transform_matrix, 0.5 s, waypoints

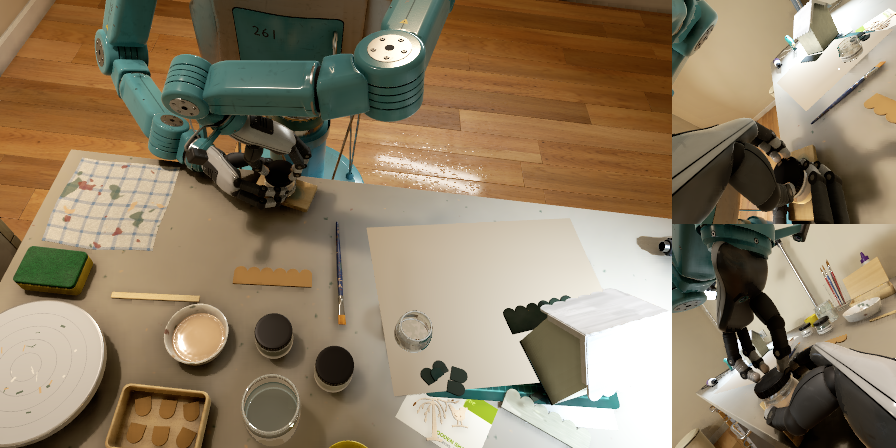R 378 10 792, -23 95 -21, 96 25 8, 46, tips 15 22 123, 21 82 125, 4 84 126. L 397 11 829, -4 5 -100, 22 -97 -5, 37, tips 5 -27 122, 21 -75 125, 2 -82 125. Camera 926 113 1485, -55 1 -83, -9 99 8
right matrix: -0.129 0.965 -0.230 0.378 0.186 0.252 0.950 0.010 0.974 0.079 -0.211 0.792; gripper: 0.046; thumb: 0.015 0.022 0.123; index: 0.021 0.082 0.125; middle: 0.004 0.084 0.126
left matrix: 0.974 0.224 -0.039 0.397 0.226 -0.973 0.046 0.011 -0.028 -0.054 -0.998 0.829; gripper: 0.037; thumb: 0.005 -0.027 0.122; index: 0.021 -0.075 0.125; middle: 0.002 -0.082 0.125

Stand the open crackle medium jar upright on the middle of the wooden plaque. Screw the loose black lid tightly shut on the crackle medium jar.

right matrix: -0.123 0.959 -0.256 0.367 0.181 0.275 0.944 0.015 0.976 0.070 -0.207 0.790; gripper: 0.031; thumb: 0.017 0.041 0.118; index: 0.020 0.057 0.121; middle: 0.005 0.065 0.122
left matrix: 0.968 0.250 -0.013 0.403 0.251 -0.968 0.032 0.010 -0.005 -0.034 -0.999 0.814; gripper: 0.022; thumb: 0.018 -0.044 0.118; index: 0.021 -0.059 0.121; middle: 0.004 -0.066 0.123
